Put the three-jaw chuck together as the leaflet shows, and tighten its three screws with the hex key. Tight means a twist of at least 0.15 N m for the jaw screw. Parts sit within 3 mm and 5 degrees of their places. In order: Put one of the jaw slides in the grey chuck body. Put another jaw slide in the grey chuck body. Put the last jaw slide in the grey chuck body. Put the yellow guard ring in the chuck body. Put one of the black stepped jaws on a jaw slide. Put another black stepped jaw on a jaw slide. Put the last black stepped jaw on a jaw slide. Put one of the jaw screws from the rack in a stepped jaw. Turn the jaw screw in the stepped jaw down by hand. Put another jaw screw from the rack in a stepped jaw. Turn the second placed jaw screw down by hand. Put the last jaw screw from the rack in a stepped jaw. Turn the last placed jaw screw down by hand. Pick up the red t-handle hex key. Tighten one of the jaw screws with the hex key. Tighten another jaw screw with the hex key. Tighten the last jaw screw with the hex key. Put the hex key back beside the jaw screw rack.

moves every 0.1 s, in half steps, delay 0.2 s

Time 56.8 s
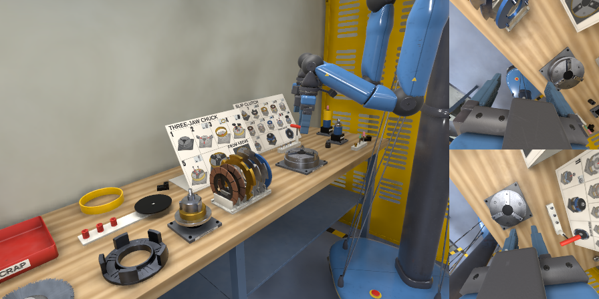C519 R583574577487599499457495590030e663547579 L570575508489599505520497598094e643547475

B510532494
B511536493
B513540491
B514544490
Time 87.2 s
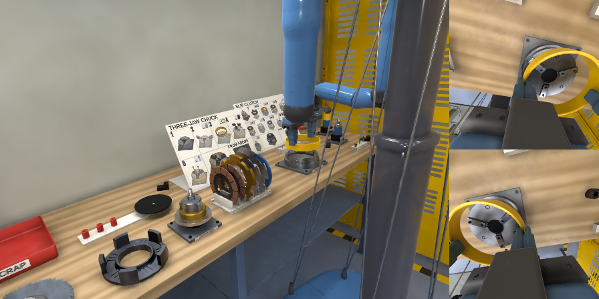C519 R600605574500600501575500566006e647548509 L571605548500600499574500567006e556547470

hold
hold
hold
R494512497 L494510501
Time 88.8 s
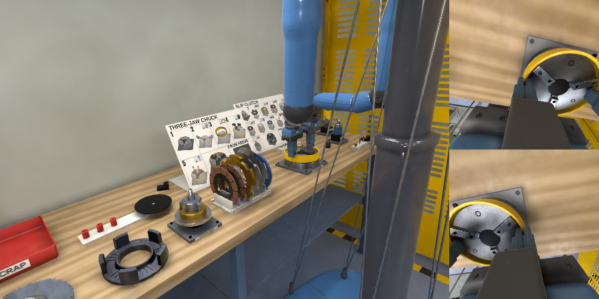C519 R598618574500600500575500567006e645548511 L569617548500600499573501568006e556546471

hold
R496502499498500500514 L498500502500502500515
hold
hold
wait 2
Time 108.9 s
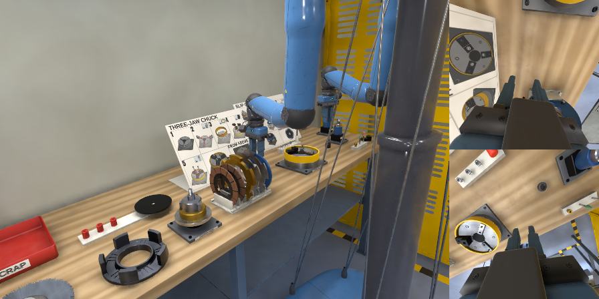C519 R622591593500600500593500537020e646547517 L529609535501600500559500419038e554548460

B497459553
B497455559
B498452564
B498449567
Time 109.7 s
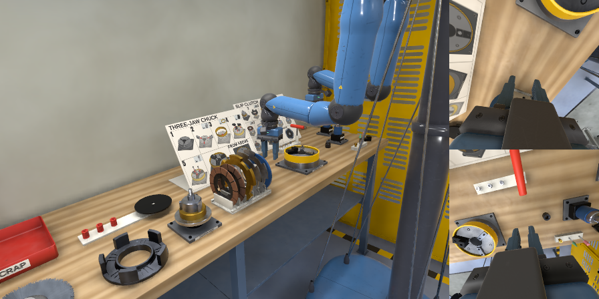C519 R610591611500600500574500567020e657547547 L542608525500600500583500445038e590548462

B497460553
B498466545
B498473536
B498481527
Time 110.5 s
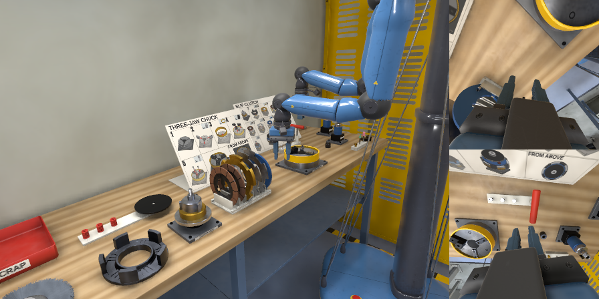C519 R597591621500600500556501583020e659547572 L553608521500600500594500467038e616548472

R554500529500492500500
R579498548500490500500
R596496558500488500500
R608496559500486500500
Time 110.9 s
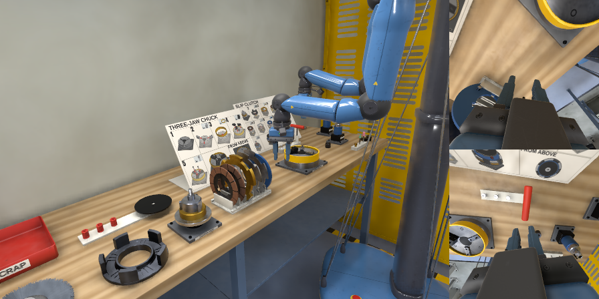C519 R605591625500600500552501585020e661548571 L552609520500600500594500467038e616548472

R612494552502486500500
R615496544502486498500
R617500533502486498500
R620500523502486498500
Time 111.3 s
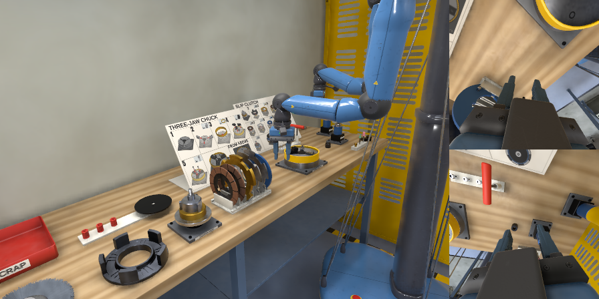C519 R629590637499600499543501590054e664548568 L553608520500600500594500467038e616548472

R620498511502486498500
R621498497502486498500
R619502487500486498500
R615516481500486498500
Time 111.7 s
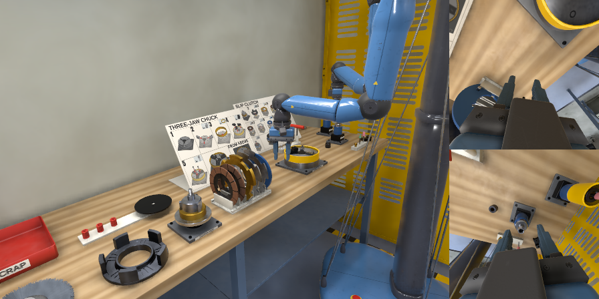C519 R658590641499600500532501595054e664548563 L552608520500600500594500467038e616548472

R610536480502484498500
R596564481501484496500
R581586486499486496500
R561592488500488498500
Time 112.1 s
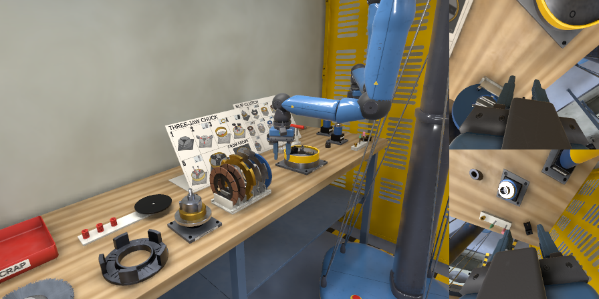C519 R682598637499600500521500598054e662547560 L552608520500600500594500467038e616548472

R543584492500490498500
R524566497500492498500
R512546498502496498500
R504522499
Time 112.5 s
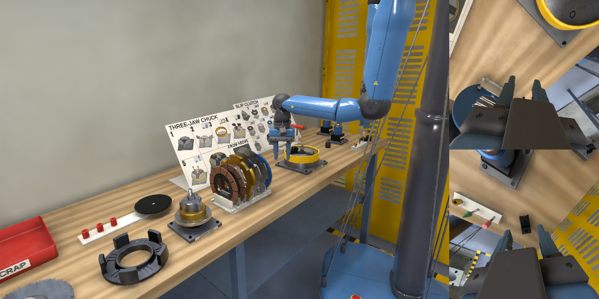C519 R692615635499600499514501599054e661547561 L552608520500600500594500467038e616548472

R500506498
hold
hold
hold
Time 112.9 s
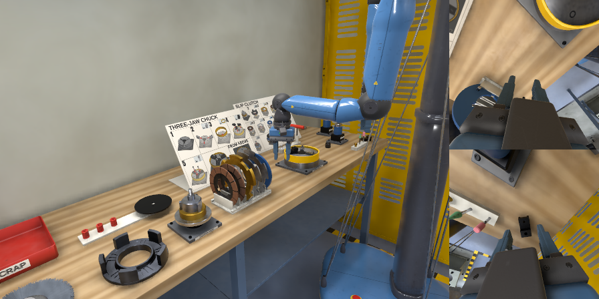C519 R692619635500600500513500599054e662548562 L552608520500600500594500467038e616548472

R504518499500502500500
R506538499500504500500
R504544499500504500500
R500542500
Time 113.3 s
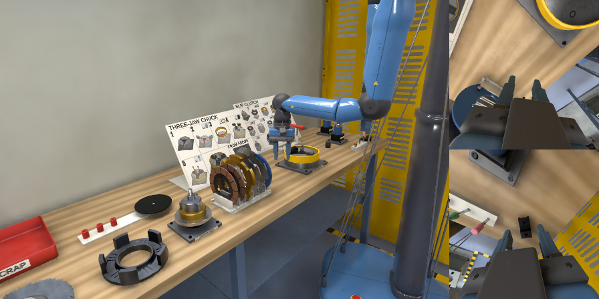C519 R693623635500600500514500599054e662548563 L552608520500600500594500467038e616548472

R500536500
R502526502
R502512500
R500502500
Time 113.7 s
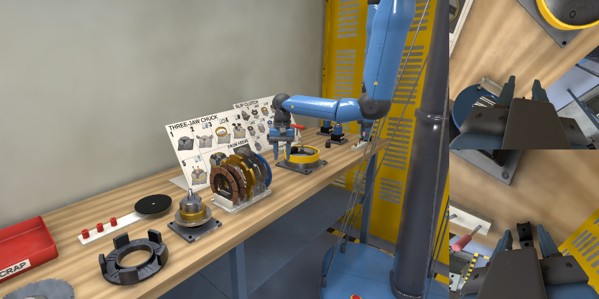C519 R693631635500600500515500599054e663548565 L552608520500600500594500467038e616548472

hold
R500500500
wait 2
R500500500500500500460
R500500500500500500460
R500500500500500500460
hold
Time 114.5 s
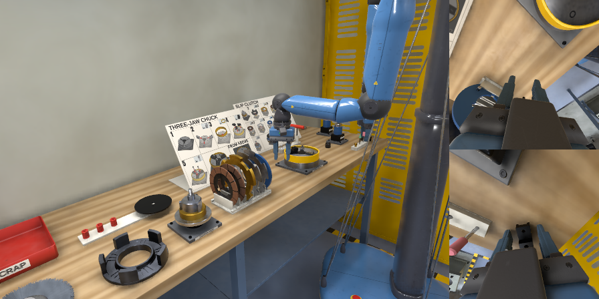C519 R693632635500600500515500599054e663548565 L552608520500600500594500467038e616548472

R500498500500500500460
R500498500500500500471
hold
hold
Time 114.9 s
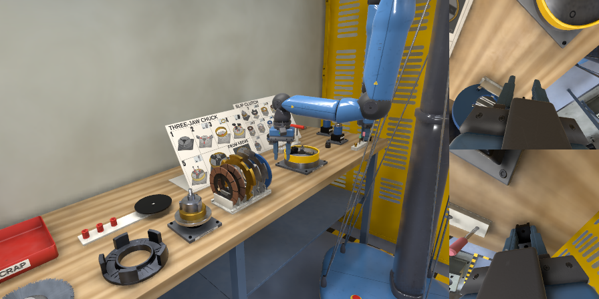C519 R693632635500600500515500599028e663548565 L552608520500600500594500467038e616548472

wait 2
R500474500 L507492475500494500500
R496444501500498500500 L514484450500486500500
R480420499500486500500 L521480427500478500500
R464402499500474500500 L525476414500474500500
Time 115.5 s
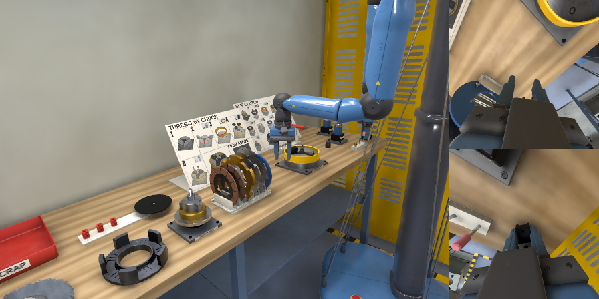C519 R693628635500600500515500599028e663548565 L553607517500600500595500470038e618548471

R458392501500466500500 L523476416500476500500
R454392504498462502500 L519480429500480500500
R442400507498460502500 L511484448498484500500
R428410507498458500500 L508488465498490500500
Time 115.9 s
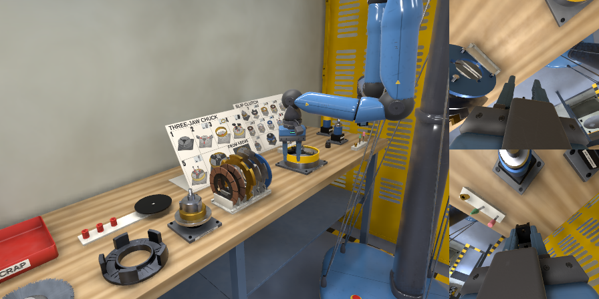C519 R686606635500600500494500600028e661547559 L558602499500600501599500488038e629547465

R410430510500456500500 L504494481
R395452512500456502500
R385474513498458502500
R381488515500460502500
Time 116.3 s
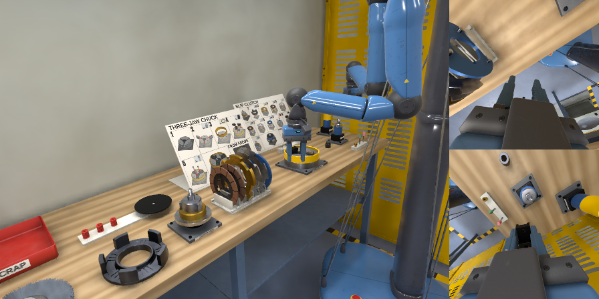C519 R668589637501600500463500593028e663547558 L560600493500600500600500494038e635546464

R379498518500462502500
R380500520500462502500 L500500500500498500500
R381500515498462502500
R380498511500460502500
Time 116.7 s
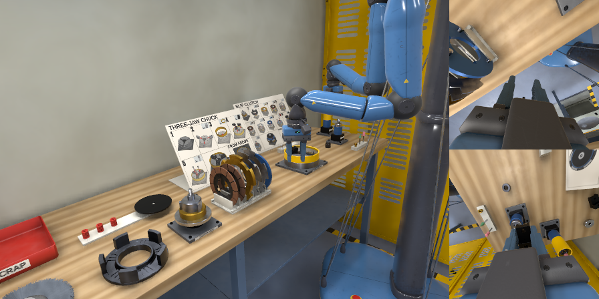C519 R639586640501600500434500575028e664548567 L560600492500600500600500494038e634547464

R378500508500460502500
R379504498500458502500
R393502467500452502500
R409500435500450502500
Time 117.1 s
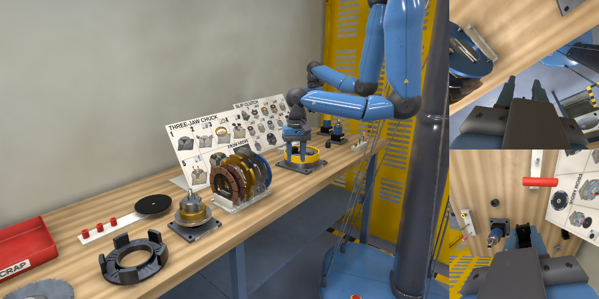C519 R613587641500600500414500551028e657547578 L560600493500600500600500495038e634546464

R434498408500452502500
R457498389500454500500
R478500378498458500500
R488500378498460500500
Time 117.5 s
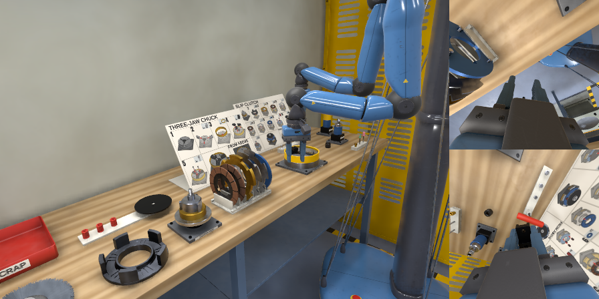C519 R597587623500600501402500517028e657547573 L560600493500600500600500495038e634547464

R491500380498460500500
R489502382498462500500
R489504382498462500500
R488506378498462500500
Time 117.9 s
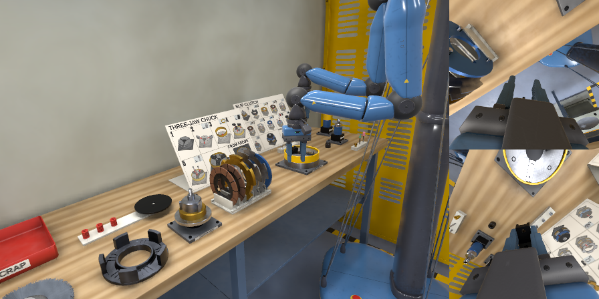C519 R595587599500600501400500491028e665548568 L560600492500600500600500495038e634547464

R488514378498460500500
R493528384498458500500
R495552396498460500500
R494572408498460500500
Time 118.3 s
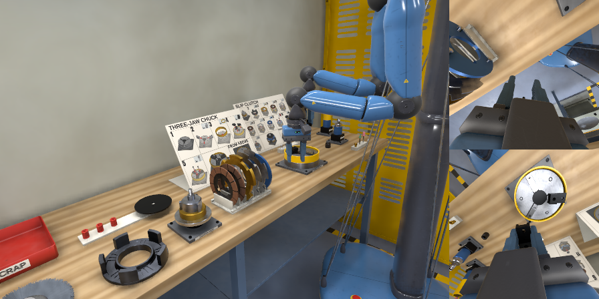C519 R593589573500600501408501462028e670547567 L560600492500600500600500495038e634547464

R494576426498464500500
R493568444498472502500
R495554464498484502500
R499540480498492500500
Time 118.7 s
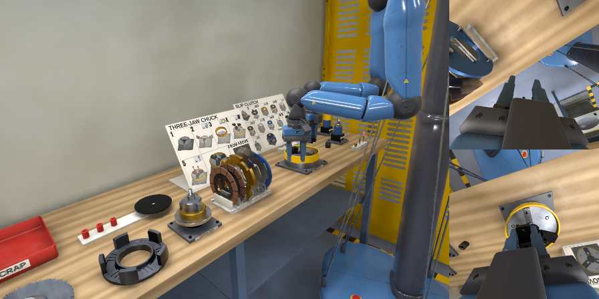C519 R592604555501600501422501438028e671547569 L560600492500600500600500495038e634547464

R501522490
R500506498
hold
hold
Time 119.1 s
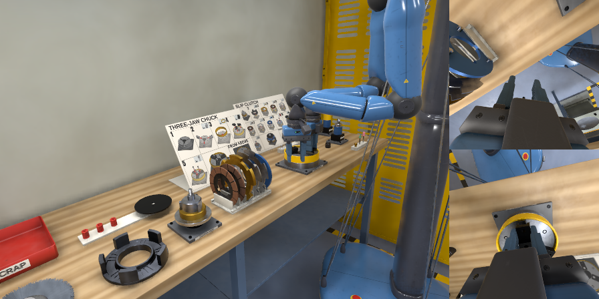C519 R592611551500600500425500433028e669548569 L560600492500600500600500495038e634547464

hold
R502506500
R504512499
R504514499
R500512500
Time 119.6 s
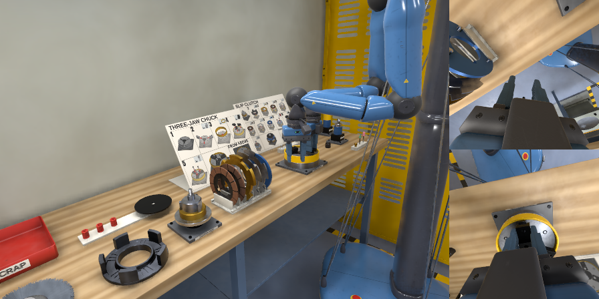C519 R592613551500600500425500433028e669548569 L560600492500600500600500495038e634546464

R500510500
R500510500
hold
hold
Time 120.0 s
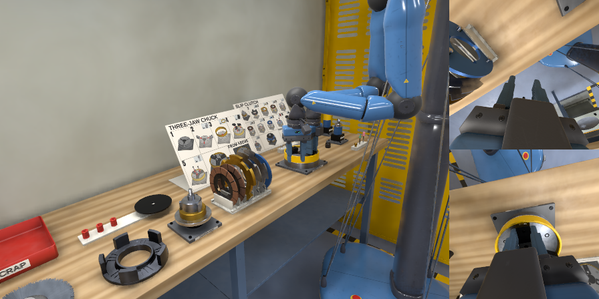C519 R592615551500600500425500433028e669548569 L560600493500600500600500495038e634546464

R500504500500500500500
hold
hold
R500504500500500500526
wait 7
R500500502
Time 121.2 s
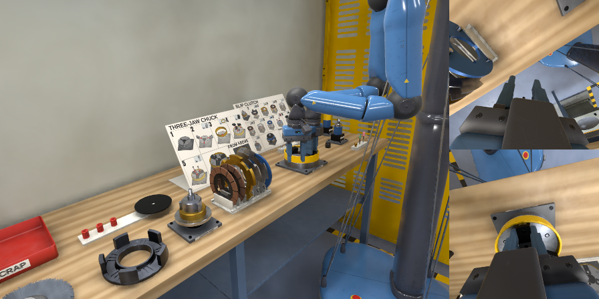C519 R592615551500600500425500433028e669548569 L560600492500600500600500495038e634546464

hold
hold
hold
R500480498 L500474500
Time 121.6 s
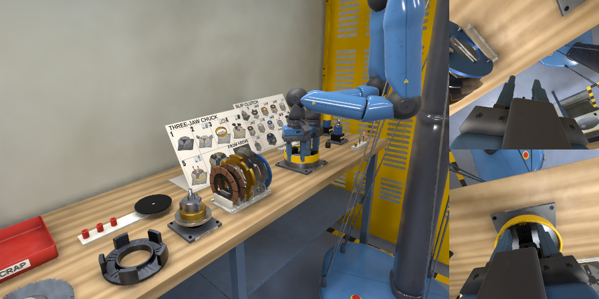C519 R592616551500600500425500433054e669548569 L560600492500600500600500495038e634547464

R501460504500502500500 L500450502
R508450529500508500500 L500438502
R516448558498514502500 L500436500
R521454588498522502500 L500446500
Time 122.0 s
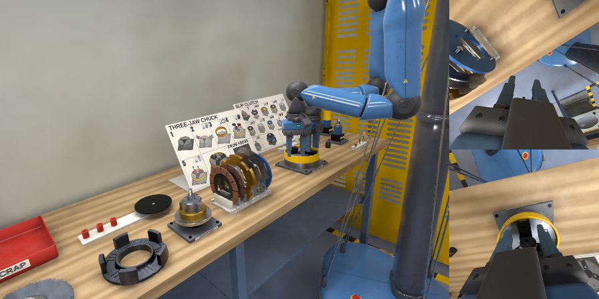C519 R592610552500600500424500435054e670548569 L560593493500600500600500495038e634547464

R526462608498526502500 L502462500500500500500
R527474617498528502500 L500480500
R526484620500528502500
R524492620500528502500
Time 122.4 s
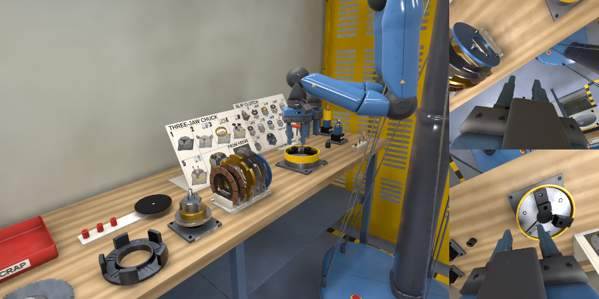C519 R598600576497600498413496451054e678547566 L560582493499600501600501495038e631547465

R526498620500528502500
R531500619502528502500 L500500500
R537500618502528502500
R536498620502528504500
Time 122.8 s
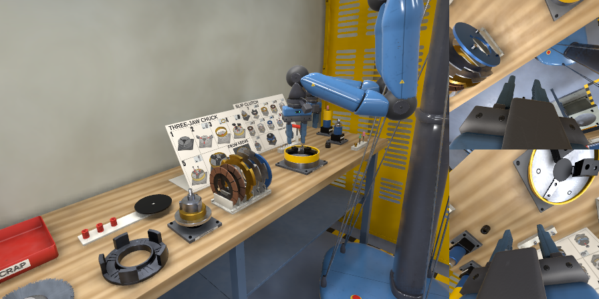C519 R603599599495600497405494468054e676547562 L560582492499600501600501495038e631547465

R532496623502528502500
R531494627500528502500
R530492625500528502500
R530494621502528502500
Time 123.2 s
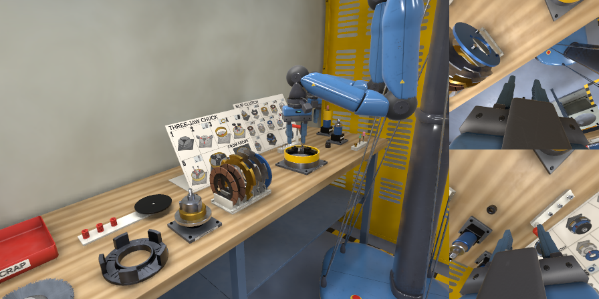C519 R610598625492600498401492489054e668548564 L560582492499600501600501495038e631547465

R527496617502528502500
R521492618502528504500
R516488621502528504500
R506484624502530502500
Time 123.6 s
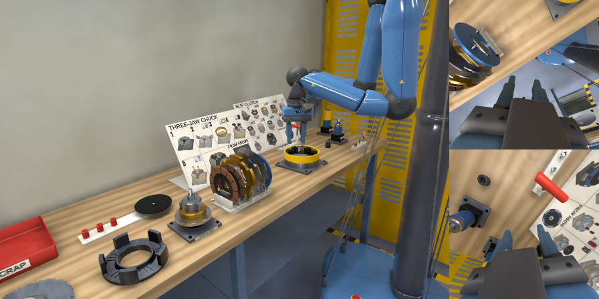C519 R616597652489599500401489510054e659547578 L560582493499600501600501495038e631547465

R494482626502530502500
R477474622502528502500
R464466614502528504500
R461466602502526504500
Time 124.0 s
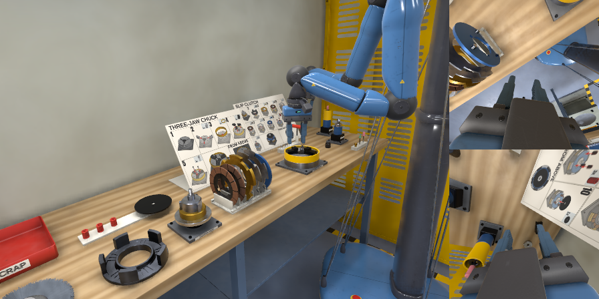C519 R616593679487599503406487531054e652541599 L560582493499600501600501495038e631547465

R465476585502522502500
R473496558502516502500
R482512535502508502500
R492512515502504500500
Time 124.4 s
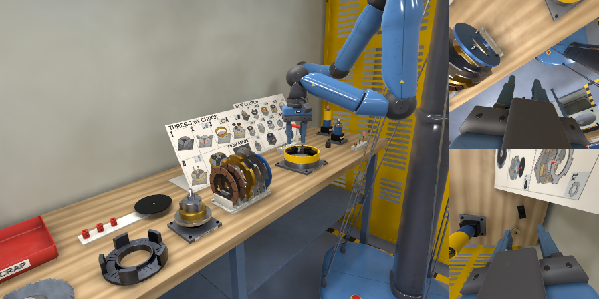C519 R608588699486599506413485547054e645530619 L560582493499600500600501495038e631547465

hold
hold
R500500498
R500508500e500508498 L500508500e502508500
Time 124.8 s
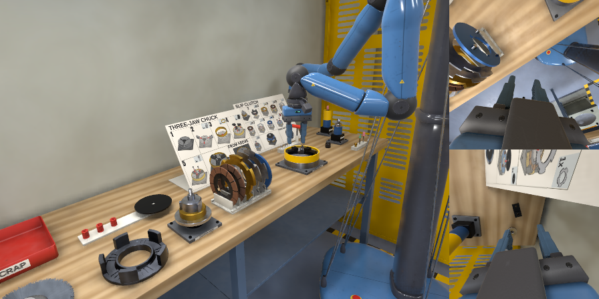C519 R607590702487599507415485550054e643526623 L560582493499600500600501495038e631547465

R500522500e500522500 L500520500e502522500
R500534500e500536500 L500534500e502534500
R498546500e500540500 L500546500e504540499
R498552500e500540500 L500552500e504540498
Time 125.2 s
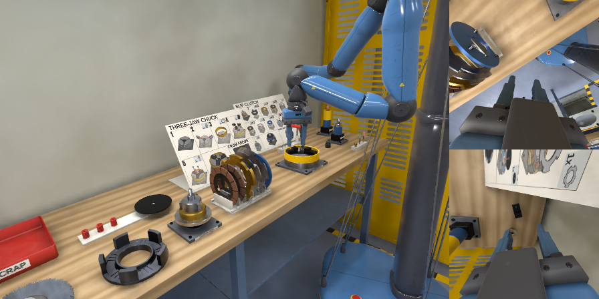C519 R607593702486599508415485550054e643528623 L560586493499600501600501495038e632549465

R500546500e500540500 L500544500e502540500
R500538500e500540500 L500538500e502540500
R502536500e500540500 L500536500e500540500
R500538500e500540500 L500540500e502540500
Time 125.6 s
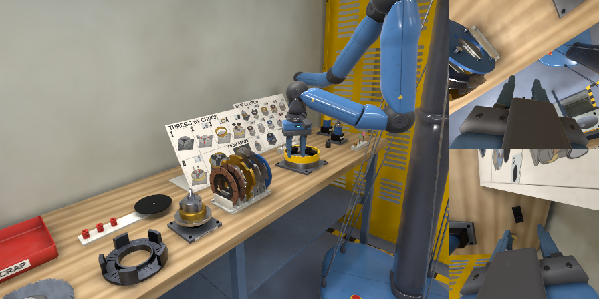C519 R607604702486599508415485550054e643537623 L560596493499600500600501495038e632558465

R500538500e500542500 L500538500e502540500
R500538500e500542498 L500538500e502540500
R500540500e500540500 L500540500e502540500
R500536500e500540500 L500536500e500540500
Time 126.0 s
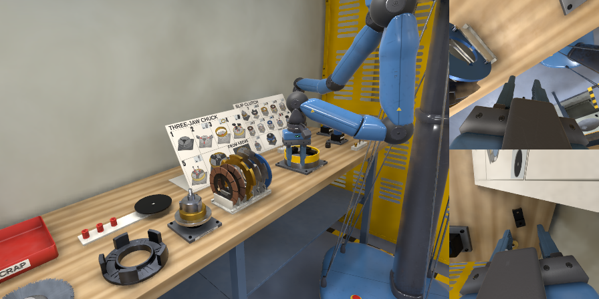C519 R607613702486599508415484550054e643546623 L560605493499600500600501495038e632567465

R500526500e502542498 L500526498e498540500
Re502526498 L500512498e498524500
hold
hold
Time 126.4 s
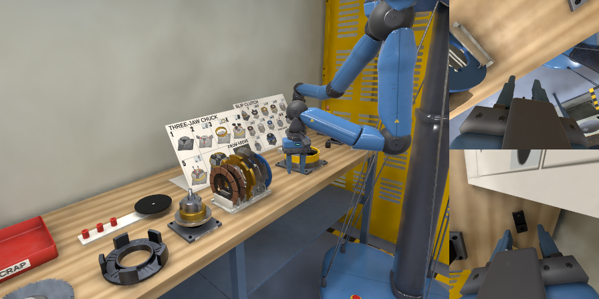C519 R607620702486599508415484550054e643555623 L560612492499600500600501495038e632576465

hold
hold
R499520496500498500503
R499538492
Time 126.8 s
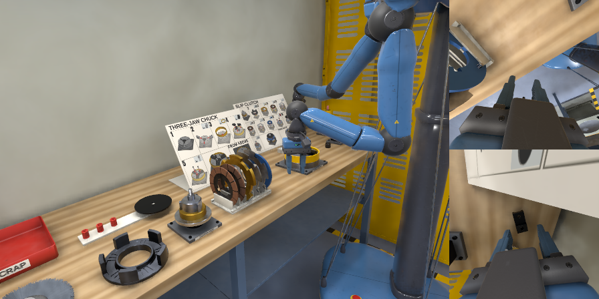C519 R607619702486599508415484550054e643556623 L560612492499600500600501495038e631577465

R499542496
R500538502500500500497
R500532502
R500524500
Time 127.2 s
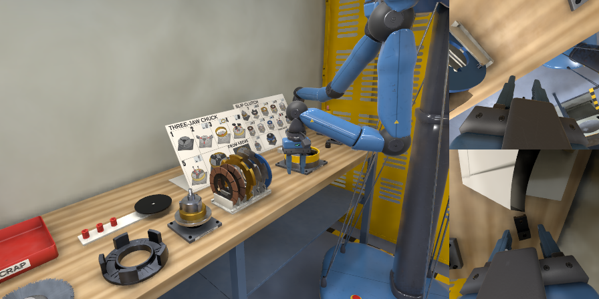C519 R607627702486599507414485549057e643555623 L560612492499600500600501495038e631577465

R500514498
R500504498502500500505
hold
hold
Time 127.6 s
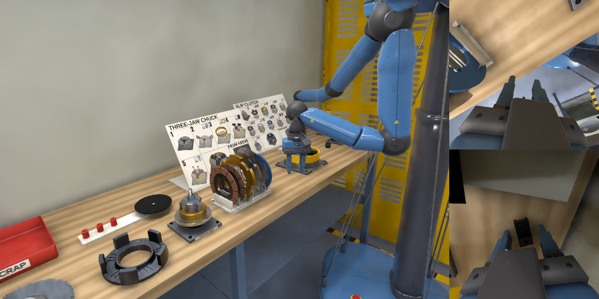C519 R607632702487599508414484549057e642554624 L560612493499600500600501495038e631577465

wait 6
R500498500500500500460
R500500500500500500460
R500500500500500500460
hold
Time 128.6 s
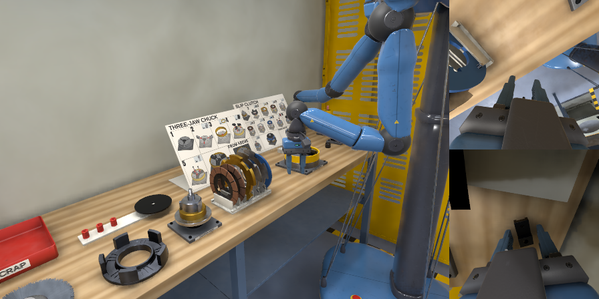C519 R607631702487599508414484549052e642555624 L560612492499600500600501495038e631577465

R500498500500500500460
R500500500500500500469
hold
hold
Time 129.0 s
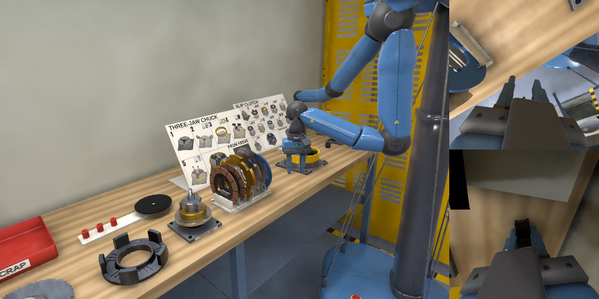C519 R607632702487599508414484549028e642555624 L560612492499600500600501495038e631577465

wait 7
R500502502
hold
hold
R500500500
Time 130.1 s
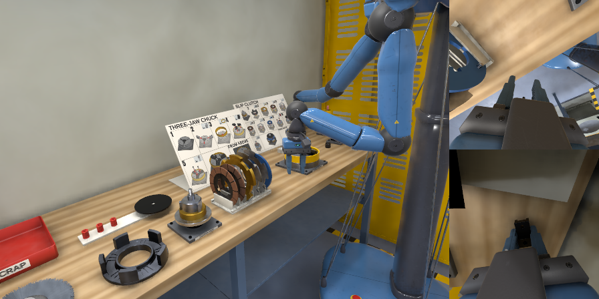C519 R607632702487599508414485549028e642554625 L560612492499600501600501495038e631577465

R500494500e502494500 L500492502e502492500
R500480500e500480500 L500478502e502480500
R500462500e500466500 L500464500e502466500
R502450498e502460500 L502454498e500460500
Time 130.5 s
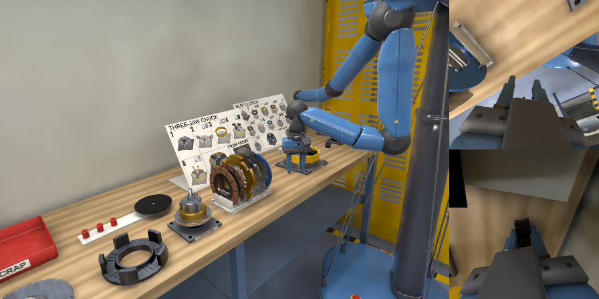C519 R606630702487599508414485549028e642552625 L560610493499600500600501495038e631575465

R502442498e502460498 L502446498e498458500
R500448500e502460500 L500452498e500458500
R500456500e500458502 L500458500e500460500
R500458500e500458502 L500460500e502460500
